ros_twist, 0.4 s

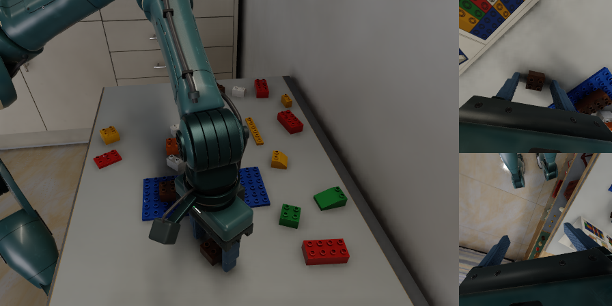R 351 -34 285, 0 0 -100, 0 100 0, 110. L 475 361 29, 0 0 -100, -100 4 0, 62. Base. Camera 691 183 463, -54 52 -66, 68 73 2

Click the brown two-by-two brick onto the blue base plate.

right_twist: {linear: {x: 0.000, y: 0.000, z: 0.000}, angular: {x: 0.00, y: 0.00, z: 0.00}}
right_gripper: {position: 0.110}
left_twist: {linear: {x: 0.000, y: 0.000, z: 0.000}, angular: {x: 0.00, y: 0.00, z: 0.00}}
left_gripper: {position: 0.022}
cmd_vel: {linear: {x: 0.000, y: 0.000}, angular: {z: 0.000}}
